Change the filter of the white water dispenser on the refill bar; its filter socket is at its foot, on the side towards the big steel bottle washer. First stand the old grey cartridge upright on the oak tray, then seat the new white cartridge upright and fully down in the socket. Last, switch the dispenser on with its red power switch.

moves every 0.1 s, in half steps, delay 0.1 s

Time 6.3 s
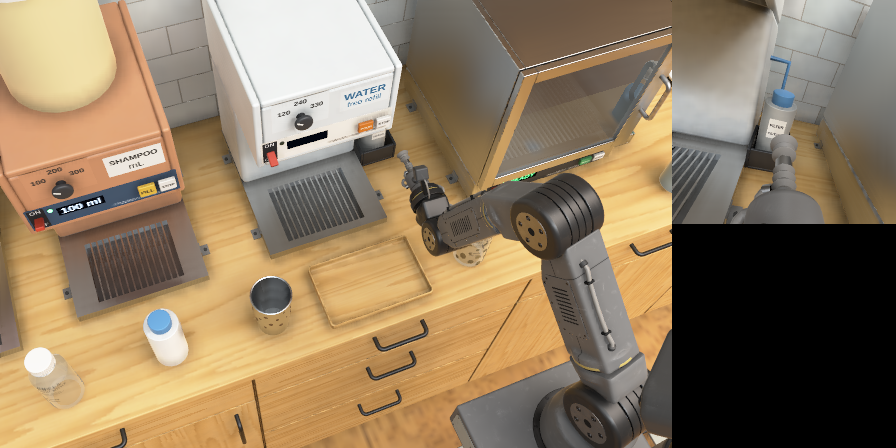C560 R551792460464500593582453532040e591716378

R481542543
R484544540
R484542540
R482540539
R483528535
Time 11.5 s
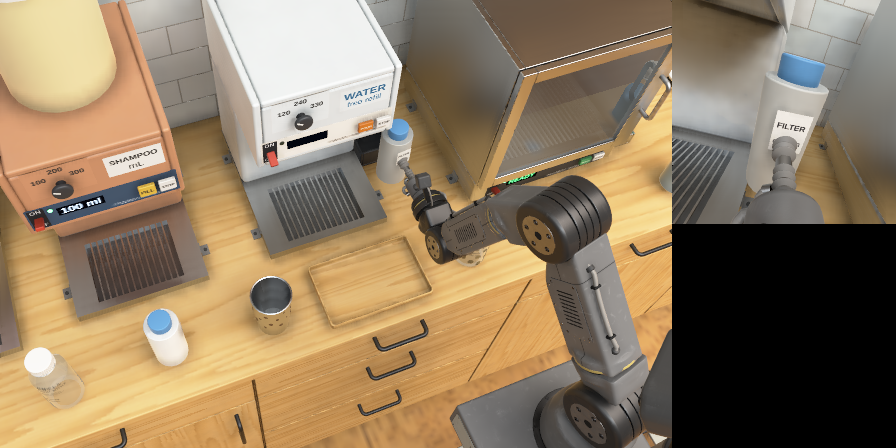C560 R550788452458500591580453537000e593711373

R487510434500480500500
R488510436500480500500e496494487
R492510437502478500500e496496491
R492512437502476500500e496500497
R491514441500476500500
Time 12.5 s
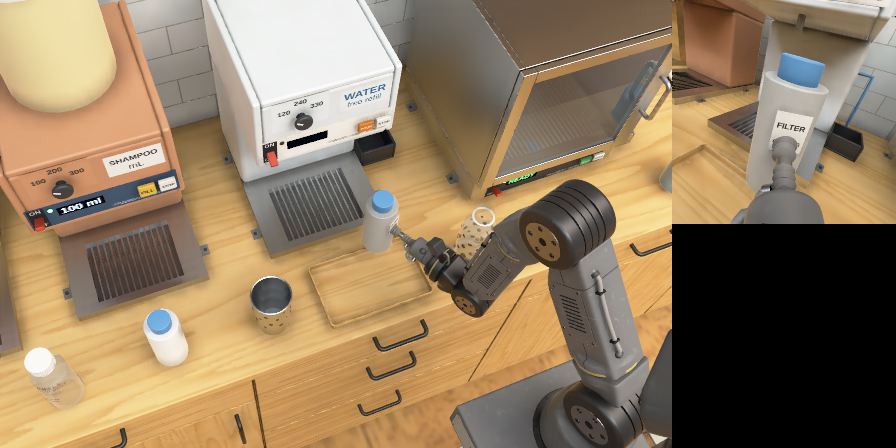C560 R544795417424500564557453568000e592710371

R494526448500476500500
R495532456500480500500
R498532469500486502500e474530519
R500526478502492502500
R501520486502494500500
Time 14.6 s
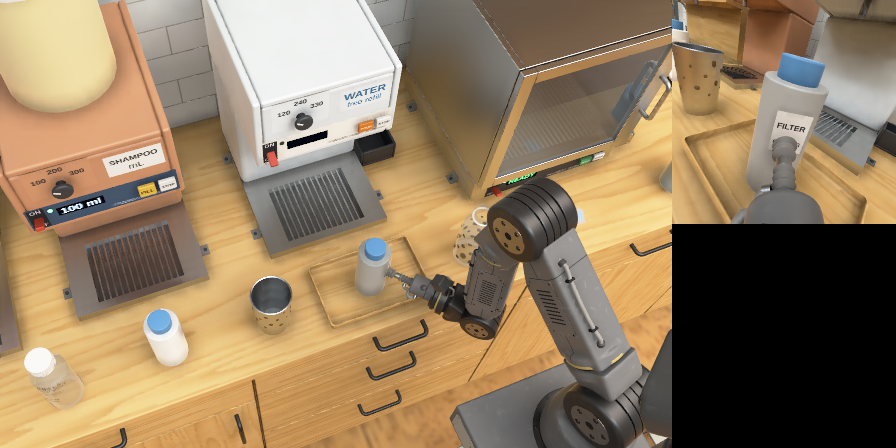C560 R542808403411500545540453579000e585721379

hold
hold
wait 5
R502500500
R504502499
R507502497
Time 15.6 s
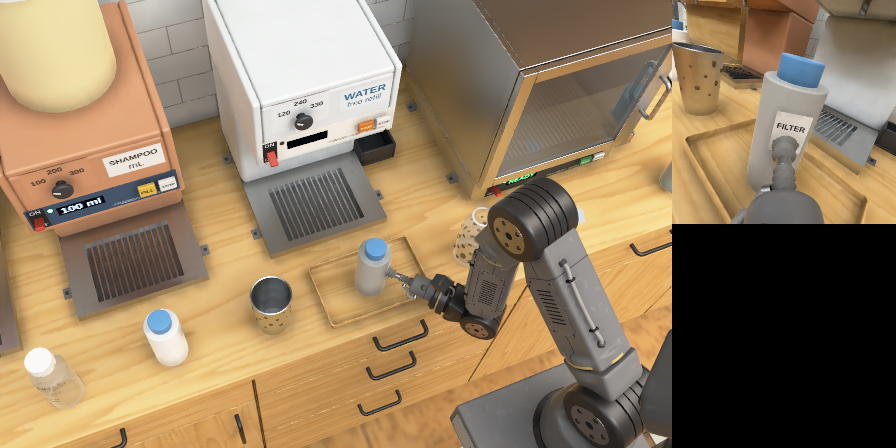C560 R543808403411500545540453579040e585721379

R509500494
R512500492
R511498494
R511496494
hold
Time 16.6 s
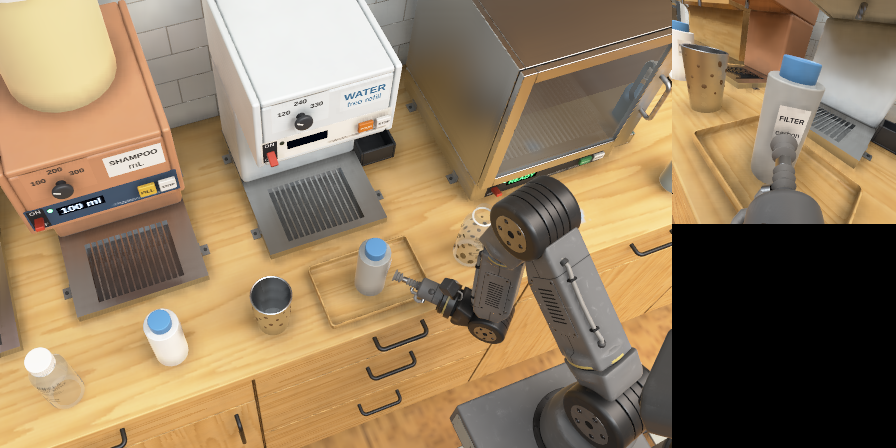C560 R546807400410500544539453579040e586720380

R480492457498486500500
R466488446500488500500e484486470
R451484441500492500500e479484463
R442486441e479486463
R441490447e478490465
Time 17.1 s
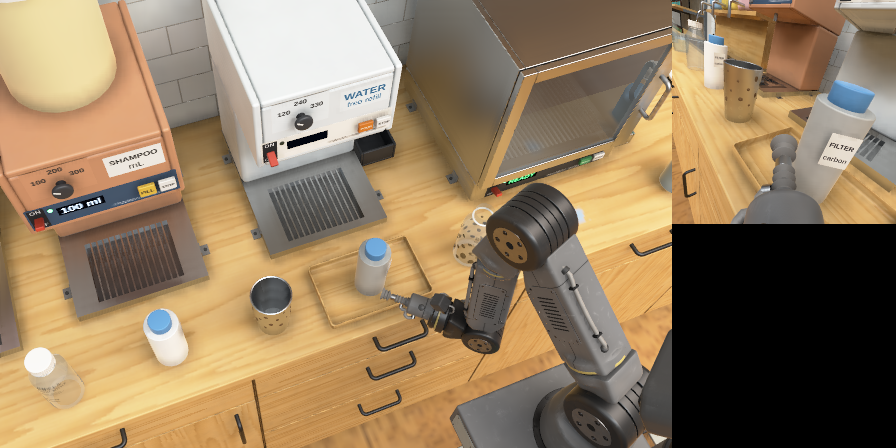C560 R537805388406500535531453583040e583717373

R438490453e480492467
R437488457e482492468
R435490460
R431492460500502500500
R430494461
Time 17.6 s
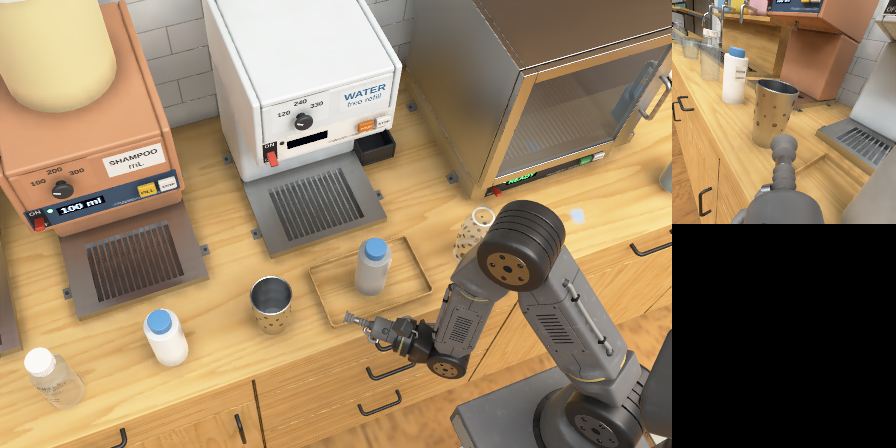C560 R519802375406500535530453583040e577715365

R431498466500502500500
R429502469500504500500e472512476
R427502469500506500500
R425504467500508500500
R423506468500510498500
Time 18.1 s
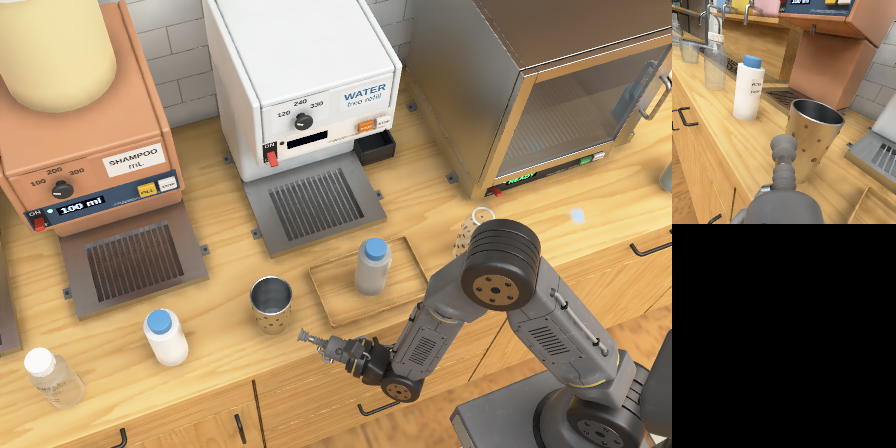C560 R499801366408500538534453582040e570719359

R424510472500512498500
R425512477500512500500
R423510476500512500500e462536476
R423510476500512500500e463538472
R424516481500510500500e464546476
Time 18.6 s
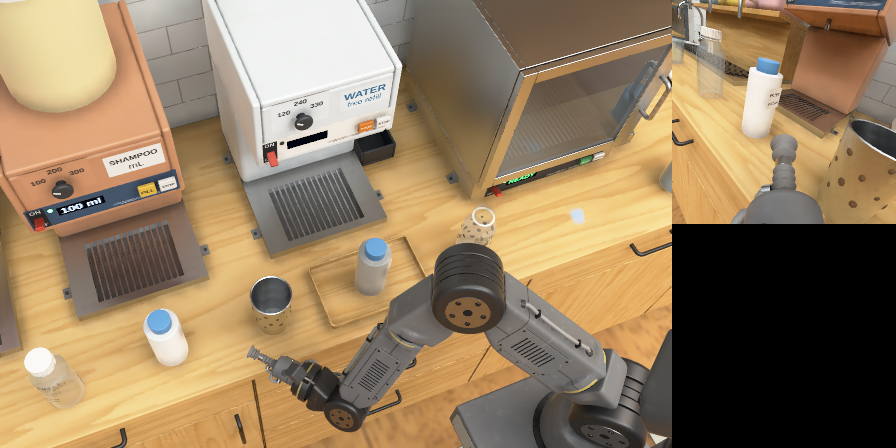C560 R477804359412500548542453577040e559728354

R426520491500508500500
R436518501500506500500
R449514510500506500500
R463510513
R475506511500502500500
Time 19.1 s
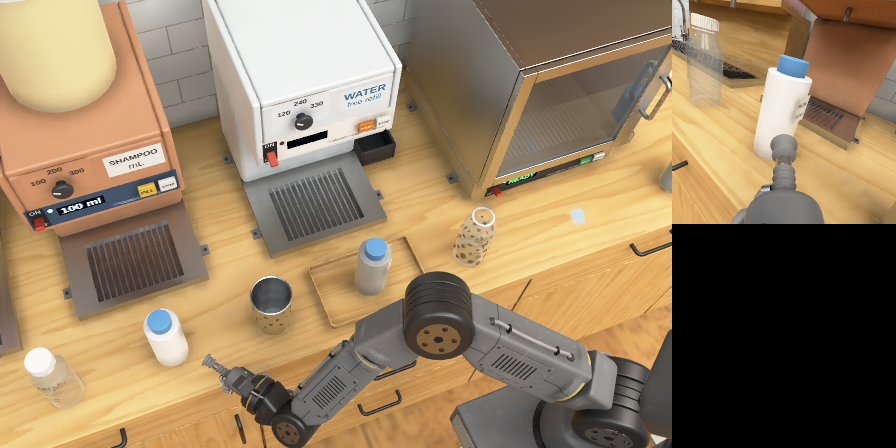C560 R458808358417500555549453574040e551741349

R487502505
hold
hold
hold
hold
R495500505
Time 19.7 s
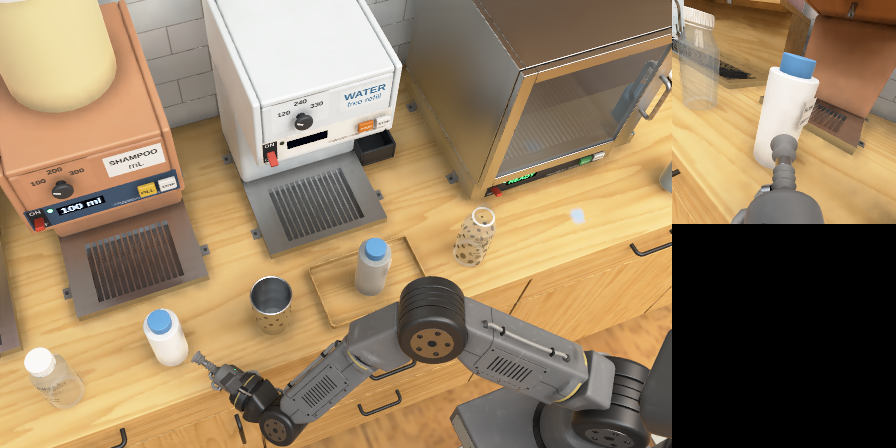C560 R454809360417500556549453573040e550743349

R488500508
R482500509
R480500510500500500460
R481500513
R485500513
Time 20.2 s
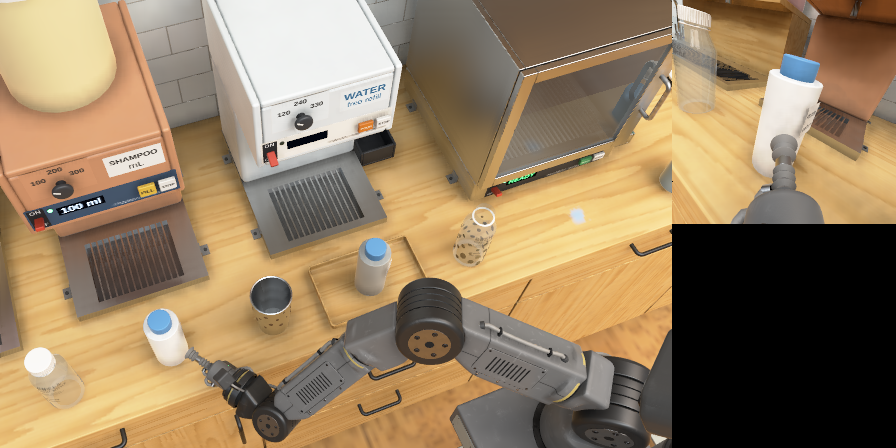C560 R451809362417500556549453573040e549745350

R488500510
R489500506
R491500506
R493502505
R495502503
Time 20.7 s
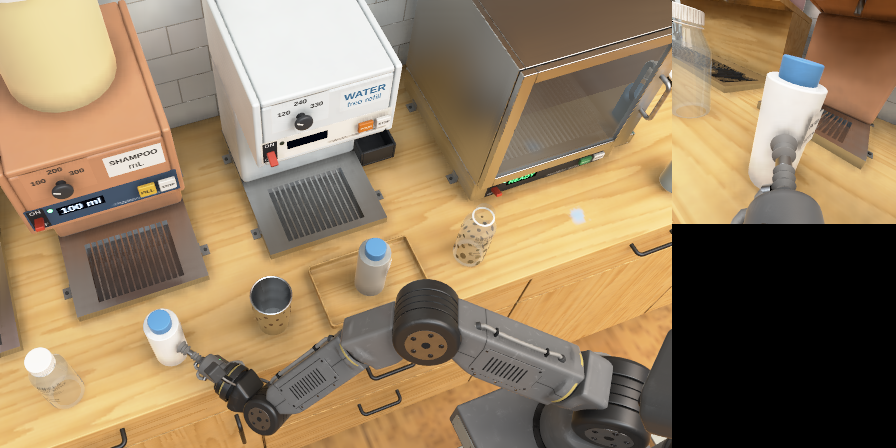C560 R447809364417500556549453573000e548747350

R495498503
R495498503
R496500501
R496500501
hold
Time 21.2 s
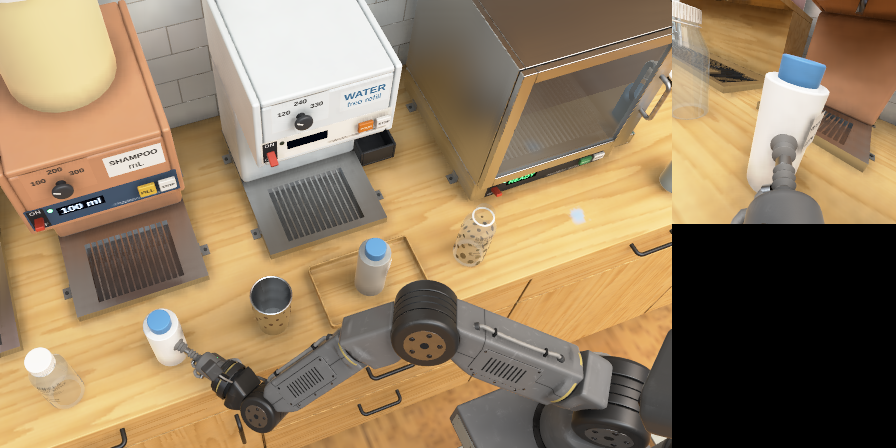C560 R446809365417500556549453573000e548748350

hold
hold
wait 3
R500494500
R500488500
R502480500
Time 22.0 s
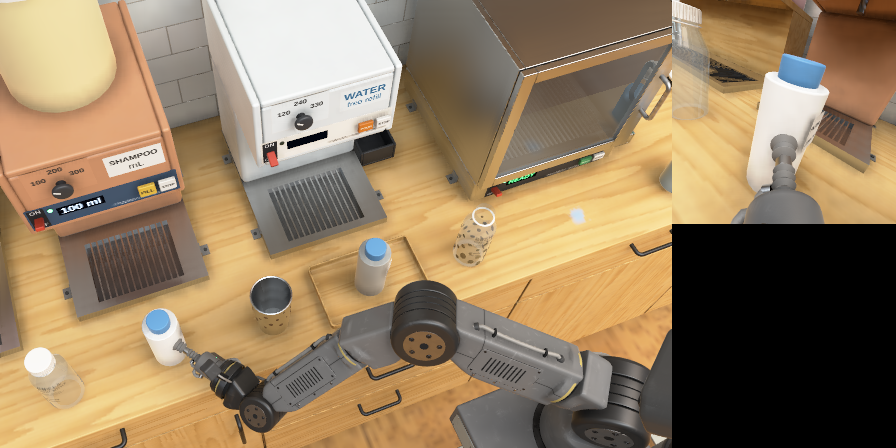C560 R446809365417500556549453573000e548748350

R502474500
R500470500
R500466500
R502468498
R504472499
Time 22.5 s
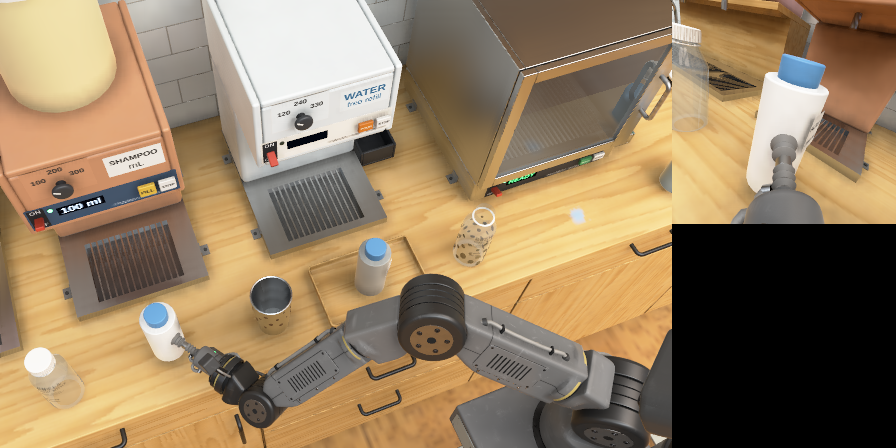C560 R446802365417500556549453573000e550743351

R504478501
R504484501
hold
hold
hold
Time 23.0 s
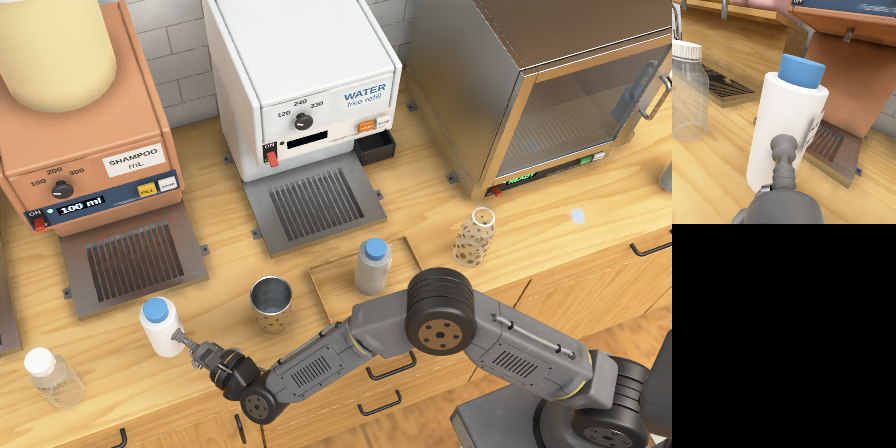C560 R447797365417500556549453573000e552739351

R502488500
R502474500
R502464498
R507456497e516466493
R516444501e526452493
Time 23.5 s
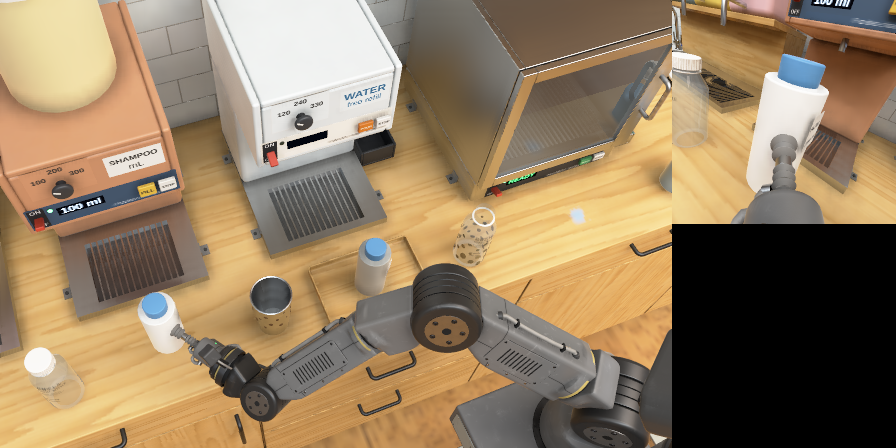C560 R447791365417500556549453573000e554736351

R524434505
R529432510
R534436515
R539444520500502500500
R542452523500504500500
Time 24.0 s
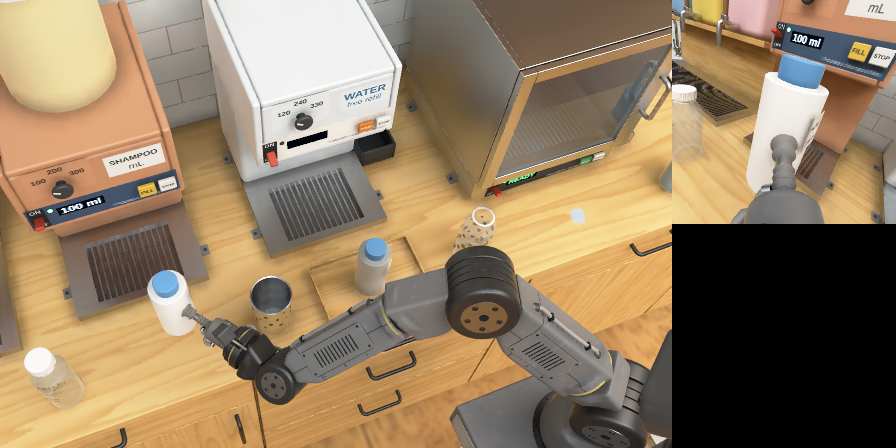C560 R455773368417500556549453573000e563721350

R546460524500506500500
R551464522500506500500
R554470525500506500500
R556478528500508500500
R561484531502508502500
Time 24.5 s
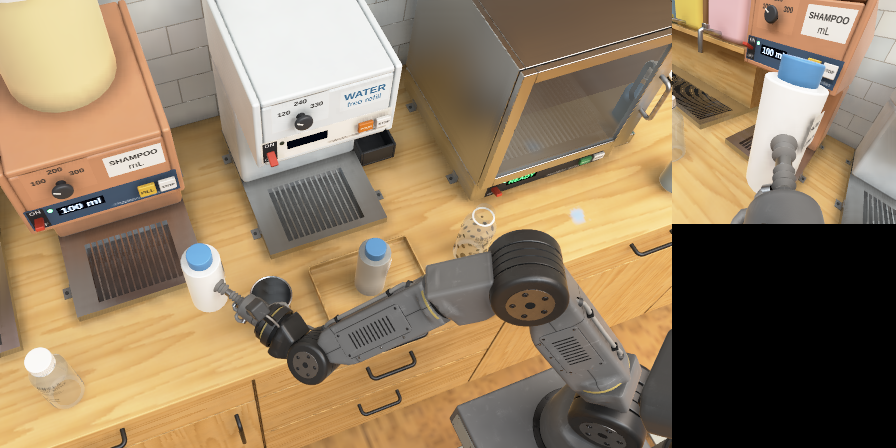C560 R470763374420501560553453571000e576709350

R564488529502508502500
R563490531500510500500
R560490535500510500500
R560492535500508500500
R561494533500508500500
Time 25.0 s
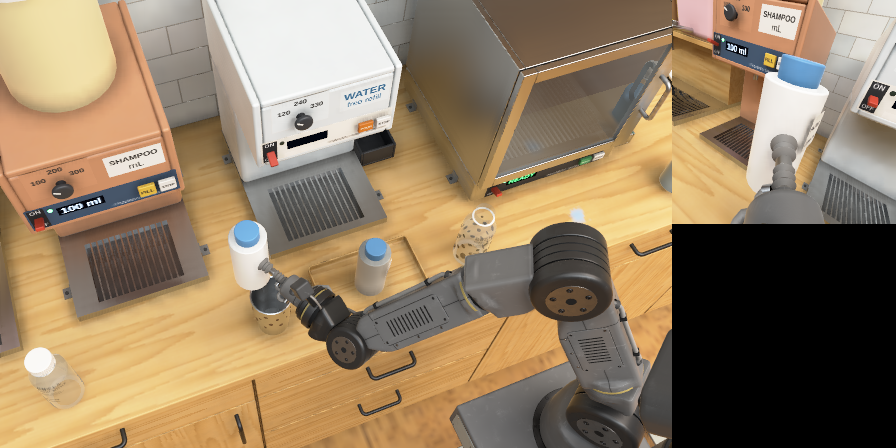C560 R488760382425500567559453566000e587702348

R561494533500510500500
R560494535500510500500
R560496537500510500500
R560498539500510500500
R560498539500510500500
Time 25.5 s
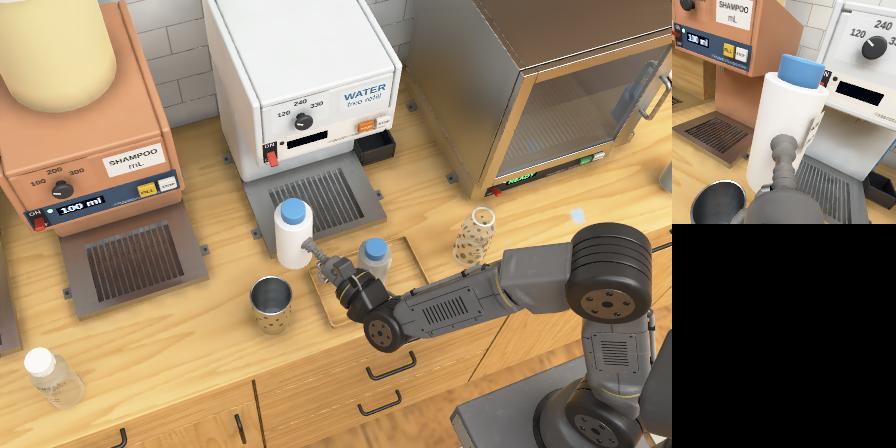C560 R505759391431500573564453561000e597696345

R562498539502512500500
R562500537502512500500
R560502537500510500500
R562500539500510500500
R560500537500510500500
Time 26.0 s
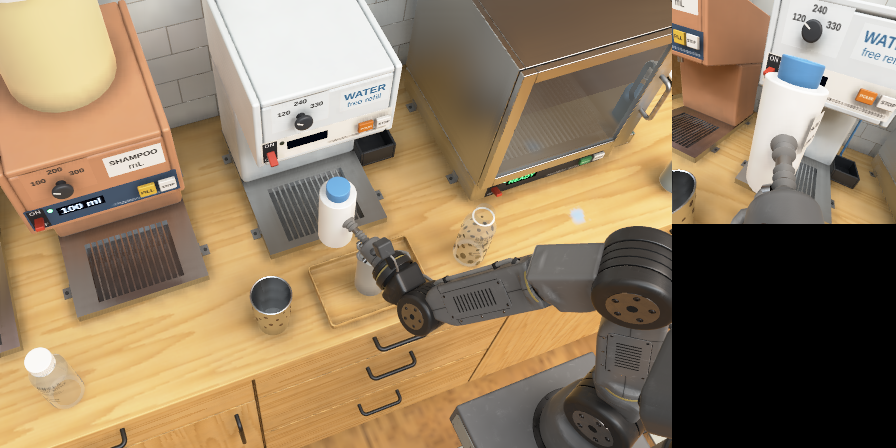C560 R523759402439500579570453554000e605693342

R558500538500512500500
R557498540500512500500
R557500540500512500500
R559500542500512502500
R556502544500512500500
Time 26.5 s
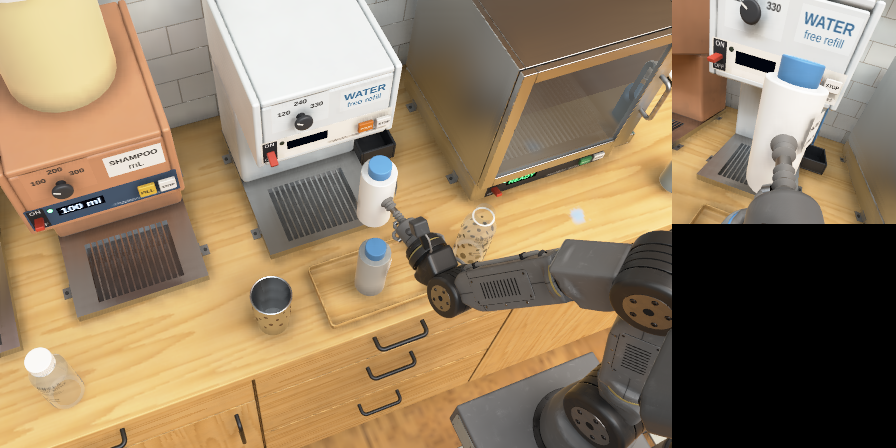C560 R539759412448500585575453546000e611692340

R556502544502512500500
R554502548502512500500
R551504553500512500500
R544508556500510500500
R535510558500510500500
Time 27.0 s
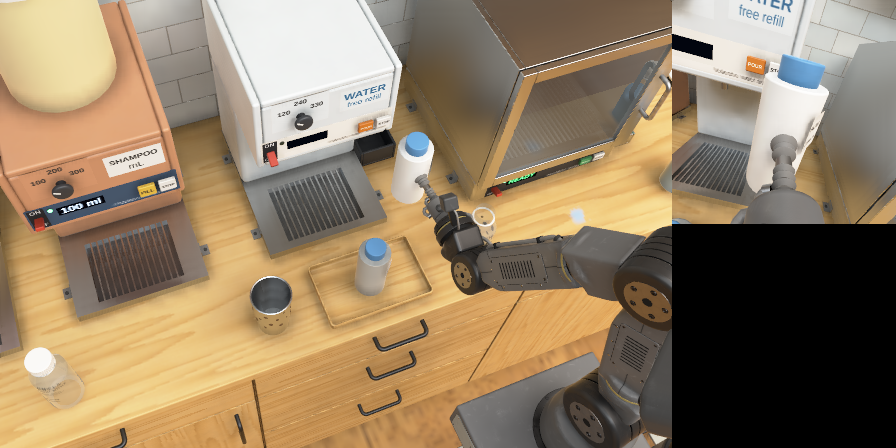C560 R555761425458500591580453537000e613692341

R524518564500508500500
R511526567500506500500
R497532565500504500500
R488534561500504500500
R482536558e464532558
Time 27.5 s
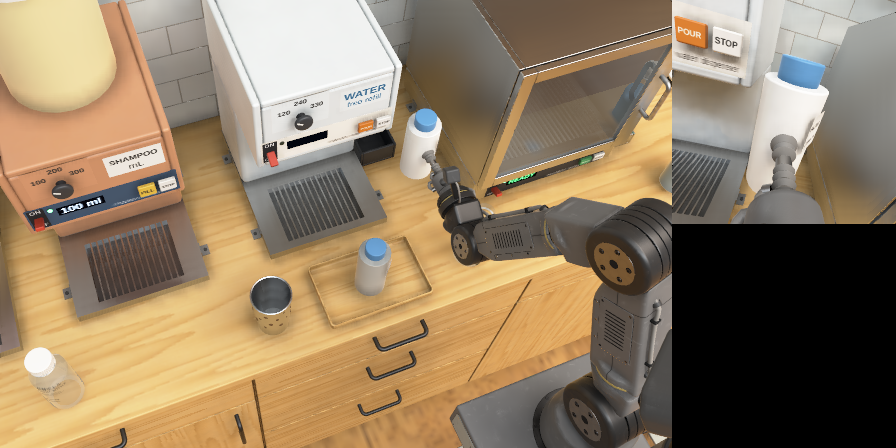C560 R559767443464500593582453532000e609696355

R479538555
R475538552
R474538550
R474540550
R476542550
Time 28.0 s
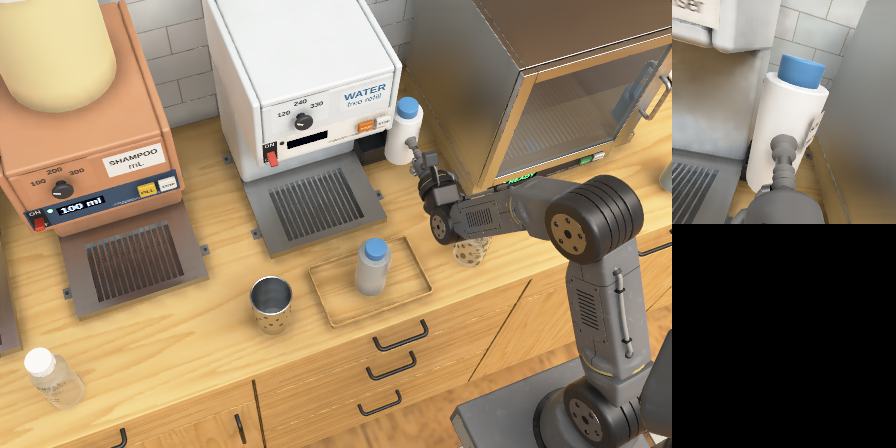C560 R553778459464500593582453532000e601706370

R476538550
R474534550
R471530553
R471526555
R476524548
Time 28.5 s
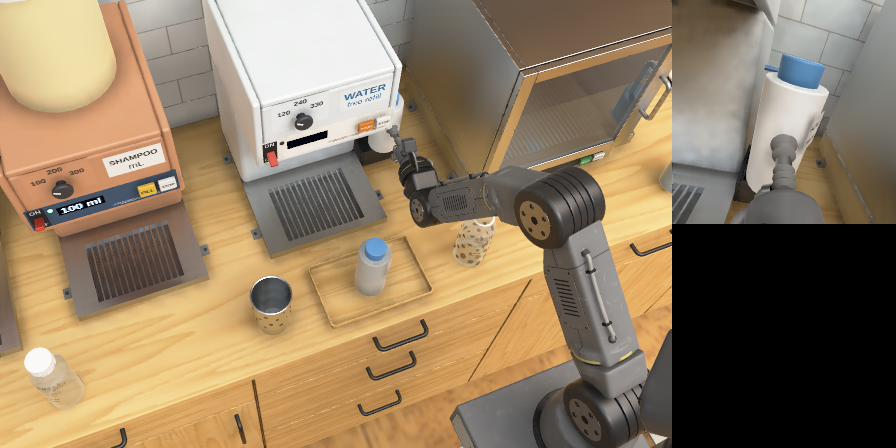C560 R546788474464501593582453532000e595718383

R480518537e482534519
R484512527
R488508520
R496504511
R500500502
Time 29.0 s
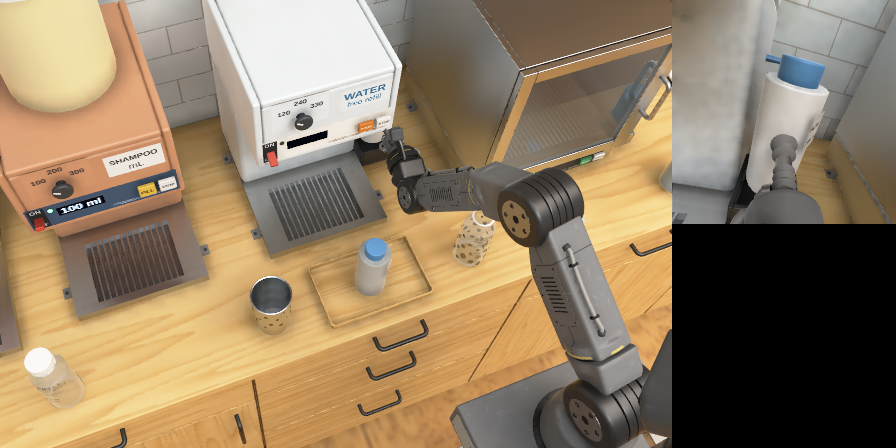C560 R541793483464501593582453532000e591727389

hold
hold
R500504500
R500508500
R500514500
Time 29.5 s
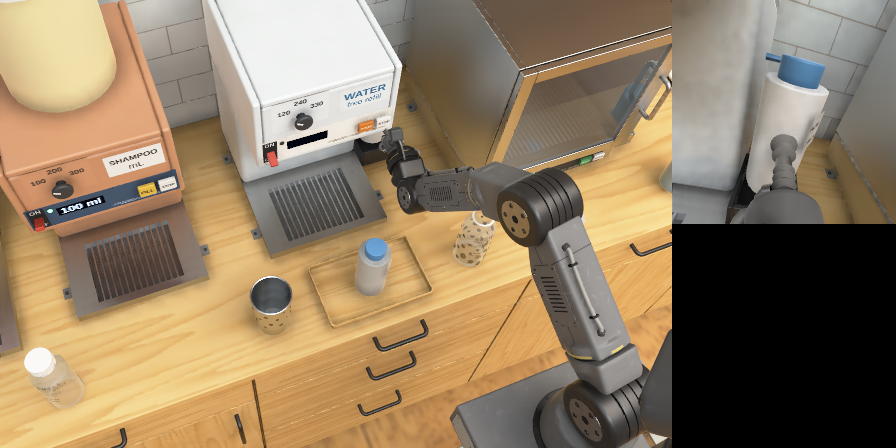C560 R541794483464501593582453532000e591728389

R500518500
R500522500
R500524500
R500524500
R500522500
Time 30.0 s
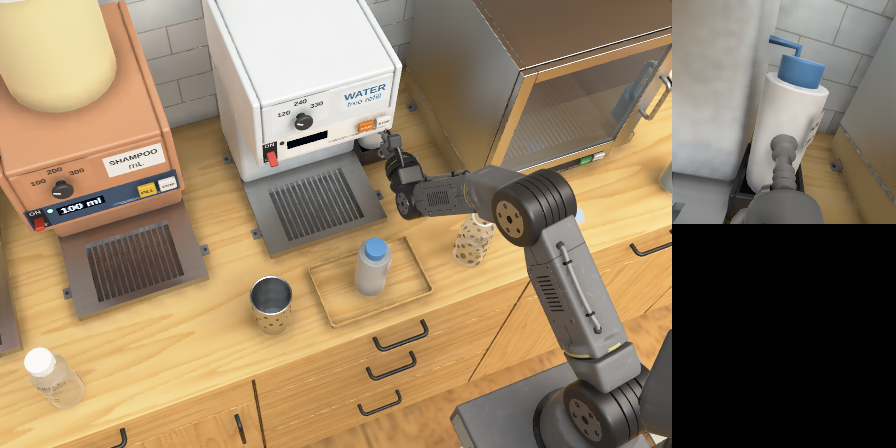C560 R541799483464501593582453532000e590731391

R500522500
R500522502
R500516502
R502514500
R502510500
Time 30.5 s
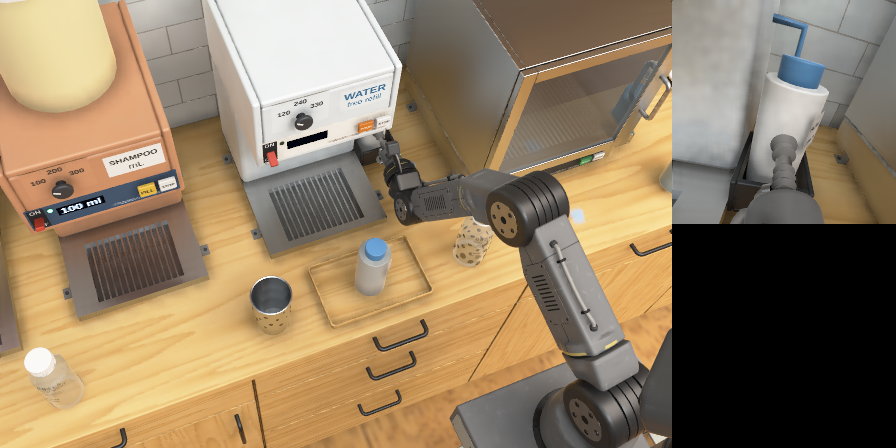C560 R541805484464501593582453532000e589736393

R502508500
R502506498
R500506498
R500504500
R500502500
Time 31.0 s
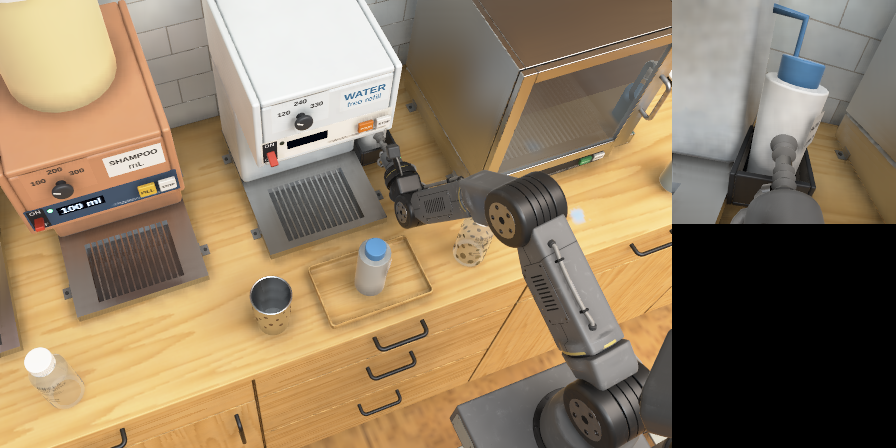C560 R542807484464500593582453532000e589737394

hold
hold
R500502500500500500530
hold
hold
hold
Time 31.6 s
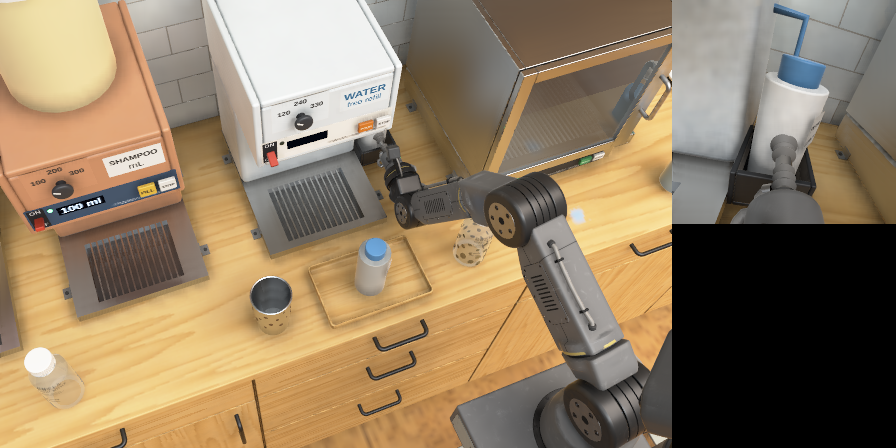C560 R542807483464500593582453532000e589738394

hold
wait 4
R498500502
R501500496
R505500487
R511498478
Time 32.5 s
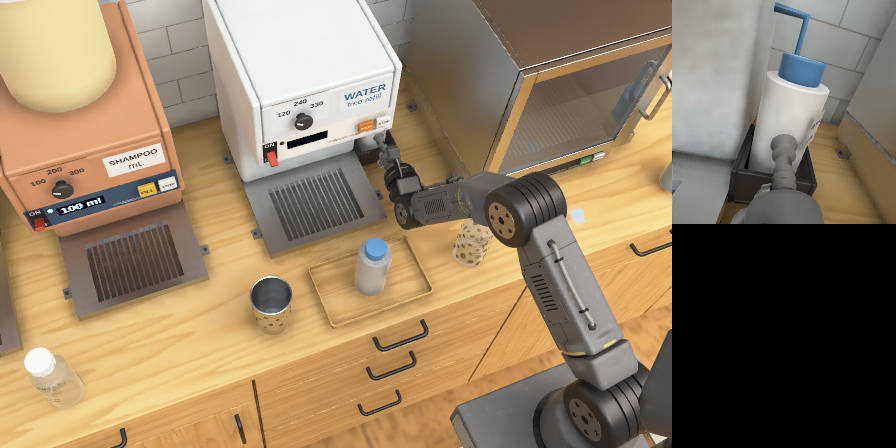C560 R542808483464500593582453532040e589738394

R515496468e498480487
R518490461
R519482455
R519470457
R516462460
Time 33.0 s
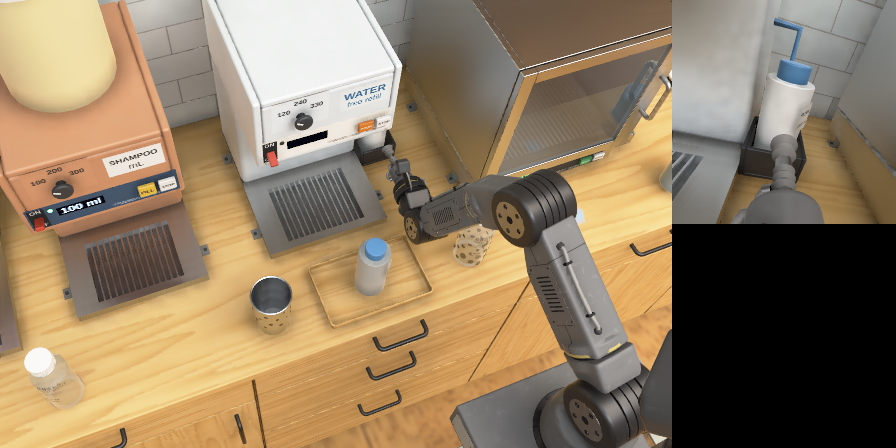C560 R546804472464500593582453532040e590731390

R513460466
R511464476
R507470485
R504476491
R501484494
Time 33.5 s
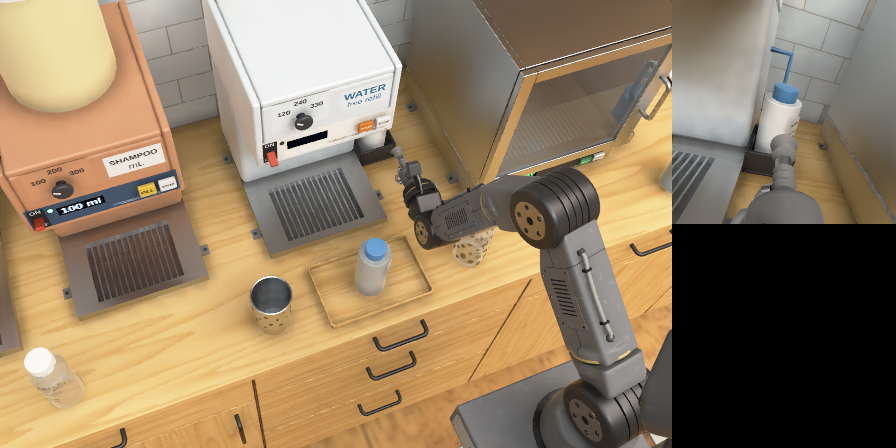C560 R549795465464500593582453532040e594720384

R501492496
R500498500
hold
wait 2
R504490493
R509480484
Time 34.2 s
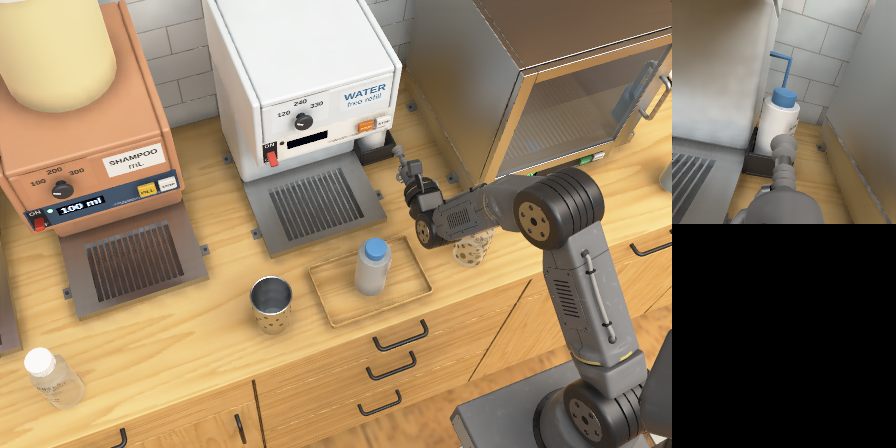C560 R549793464464500593582453532040e595718383

R514470472
R515462466
R517452456
R521446447
R521446445
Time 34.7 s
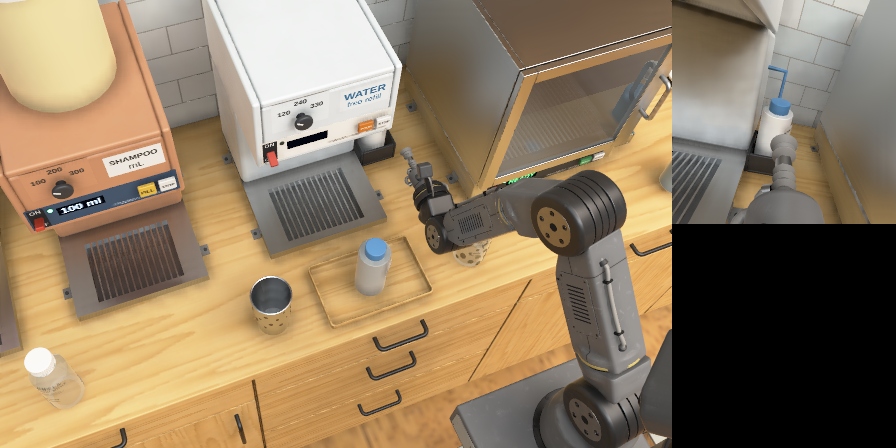C560 R553784456464500593582453532040e599709374

R515448444
R504452440500498500500
R494454438500496500500
R482458435500494500500
R466462434500492500500
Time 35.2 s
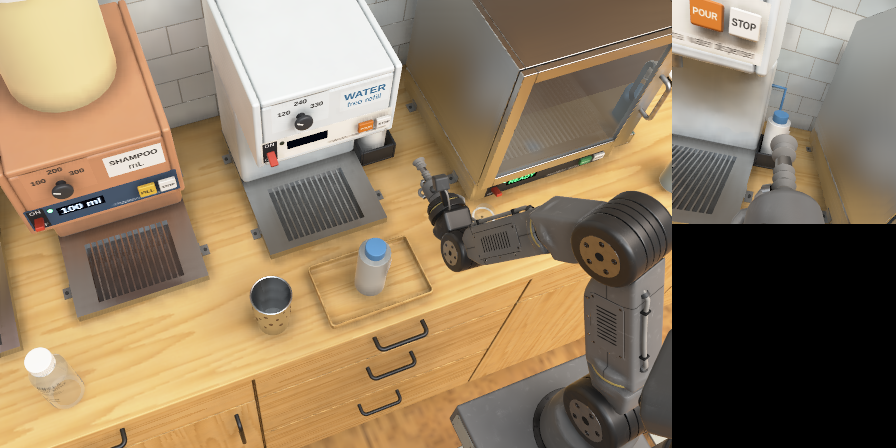C560 R555770439463500593582453533040e606697357

R450468445500492500500
R439472459500490500500
R433478468500490500500
R430482472500492500500
R426488471500492500500
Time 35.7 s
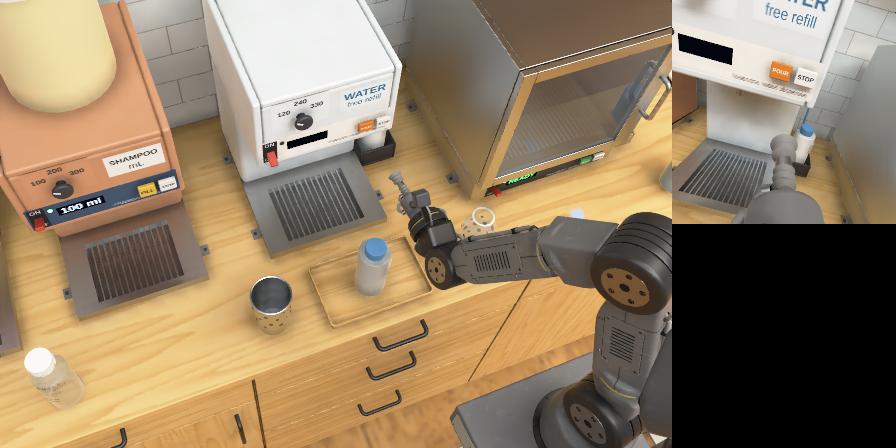C560 R540761425455500589579453540040e607694347

R426492471500492500500
R436498475500494500500
R449502480500496500500
R460502486500496500500
R471498492
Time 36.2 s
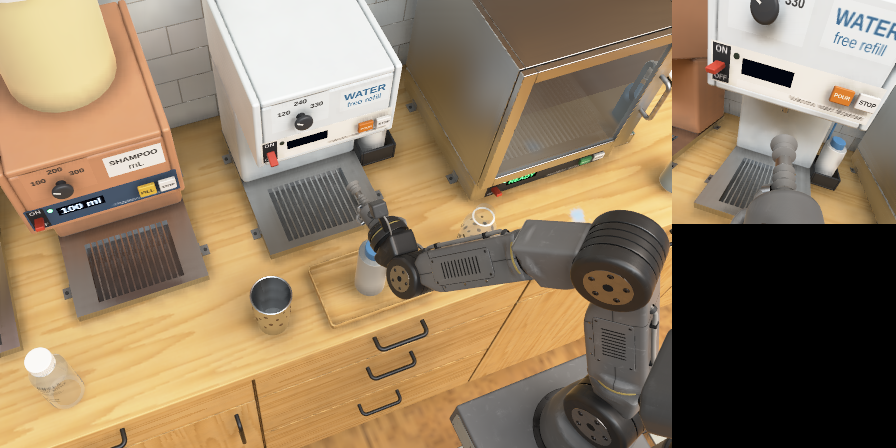C560 R522759419450501587576453545040e601696350

R484500497500498500500
hold
hold
hold
hold
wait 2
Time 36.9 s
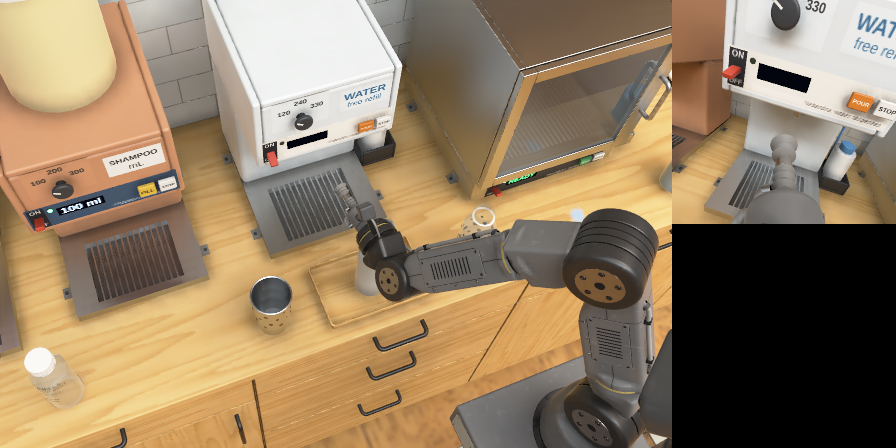C560 R518759418448500586576453546040e599697351

R502500500
hold
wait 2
R492498498e493502494
R483498494
R473500493
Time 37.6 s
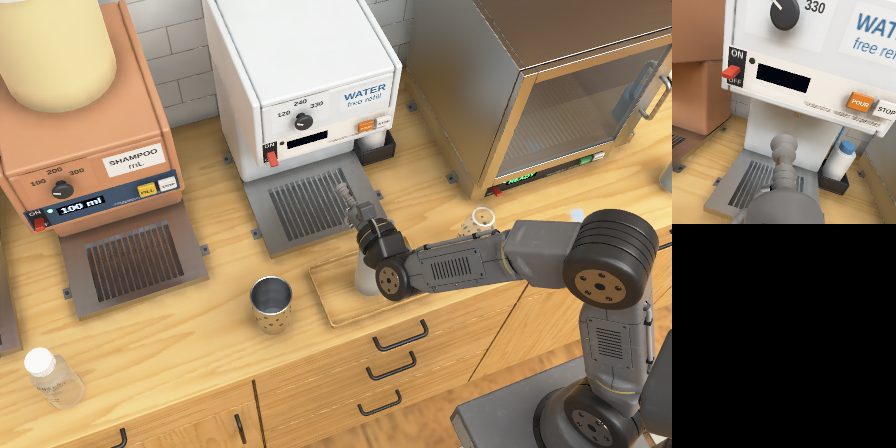C560 R518759418449500586576453546040e599697350

R467502493
R454502497
R445498501
R442500505
R444502507
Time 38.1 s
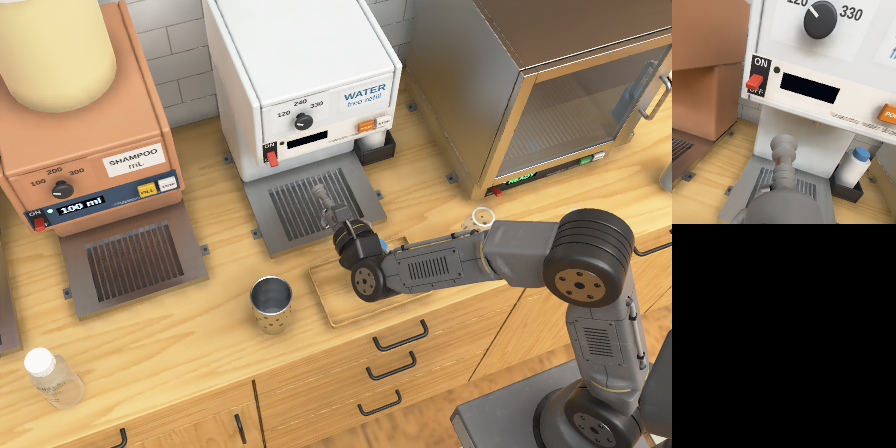C560 R506759417449500586576453545040e593700353

R446500516
R449498522
R460498527
R470498527
R479498522
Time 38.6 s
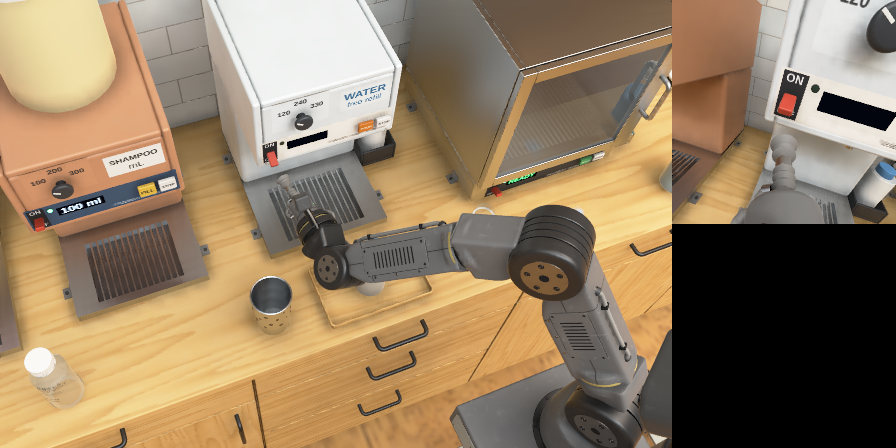C560 R492759423449501586576453546040e584707358

R487498516
R493498507
hold
R500500500
hold
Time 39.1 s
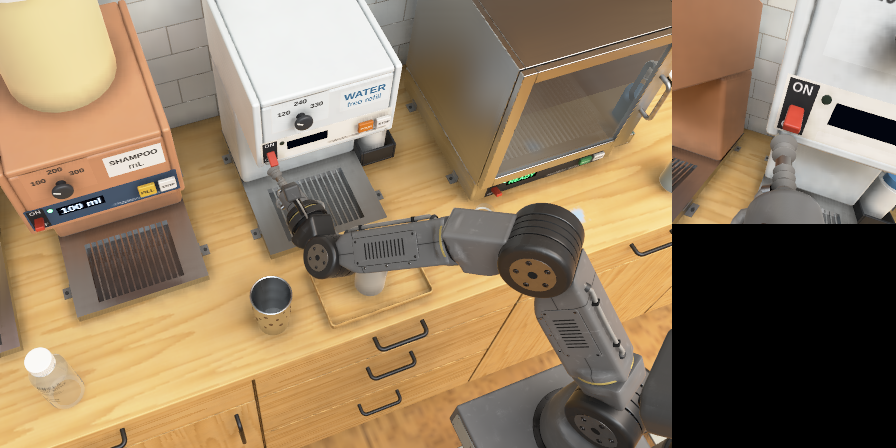C560 R489759426448500586576453546040e582709360

hold
R500496500
R500492500
R500490498
R500492498
R500492500
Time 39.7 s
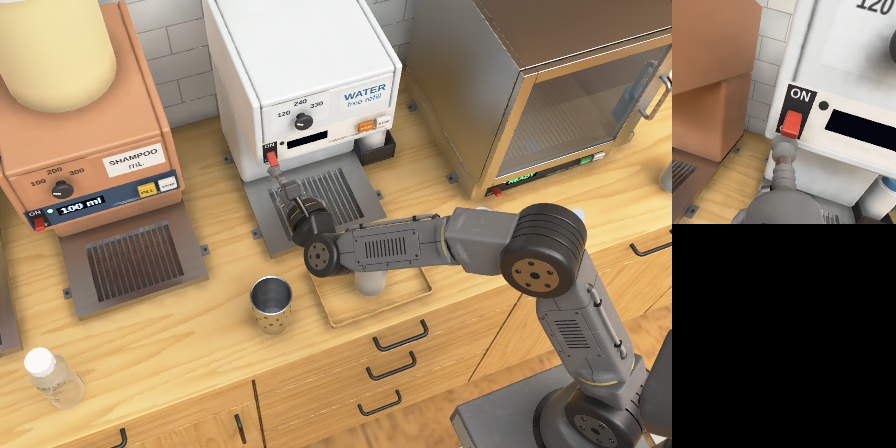C560 R489757426448500586576453546040e583709360

R500492502
R500492500
R500490500
R500490500
R500490500
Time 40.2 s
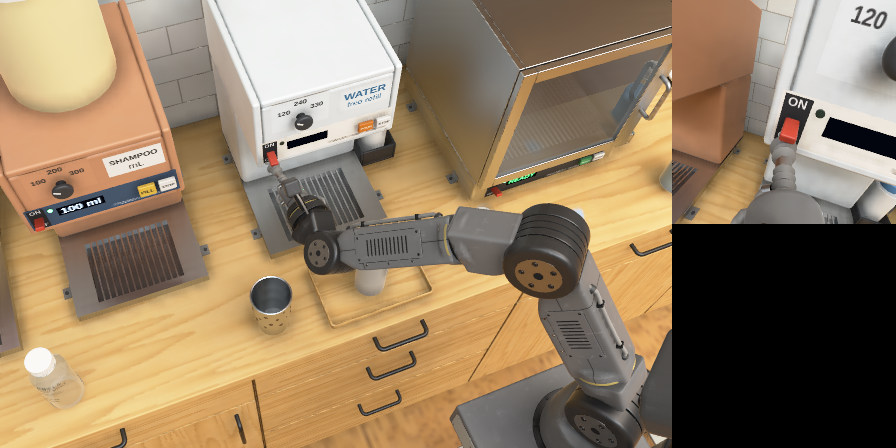C560 R489755426448500586576453546040e583708359

R500492500
R500494500
hold
hold
hold
hold
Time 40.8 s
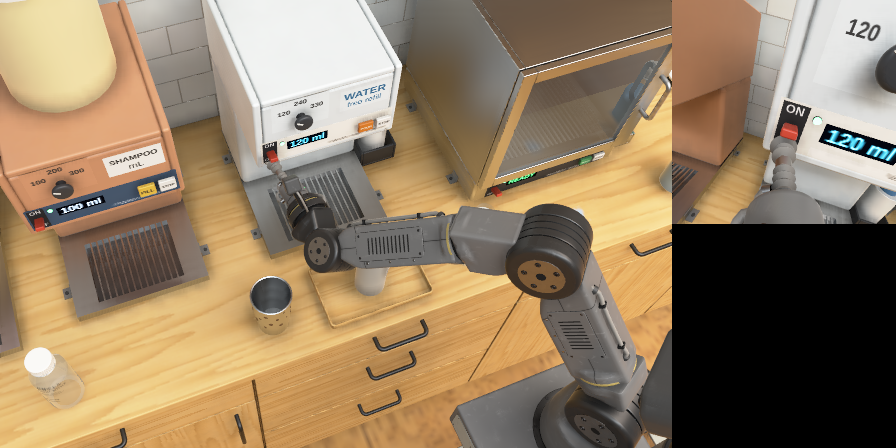C560 R489753426448500586576453546040e584707359

R504502491
R510502482
R516502471
R522502464
R529498455
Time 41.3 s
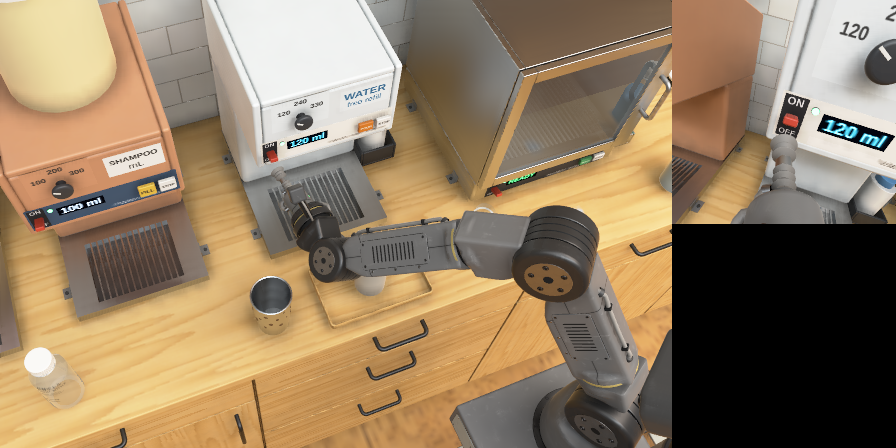C560 R491754421448500586575453546040e585706357

R537498450500498500500
R540498445
R538498442500498500500
R536492444500496500500
R535488450500494500500
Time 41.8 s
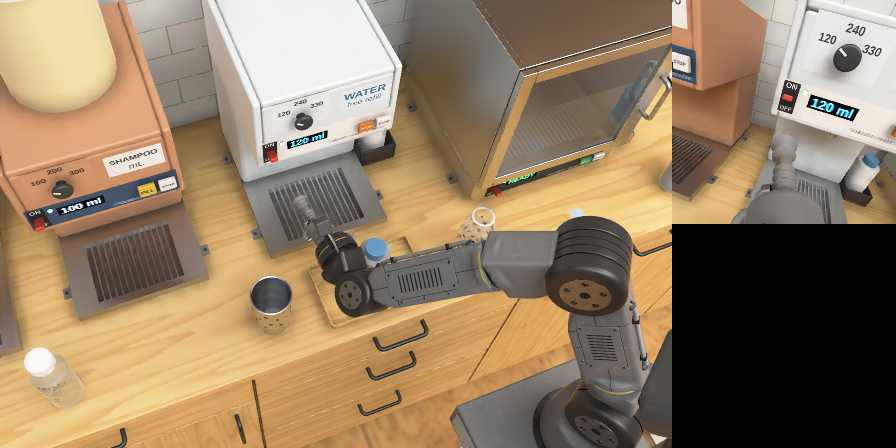C560 R501753406446500584574453547040e593699349

R533488458500496500500
R528490465500496500500
R520490473
R512492482500498500500
R506496491
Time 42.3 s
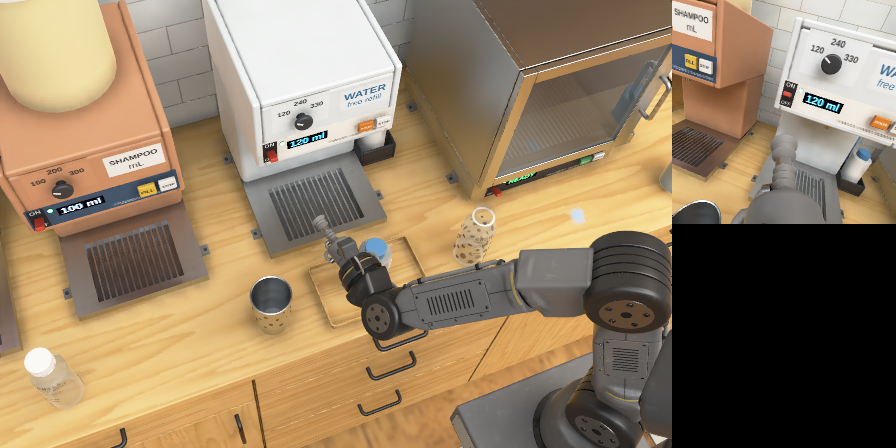C560 R508750395443500582573453550040e601694341

hold
hold
hold
hold
hold
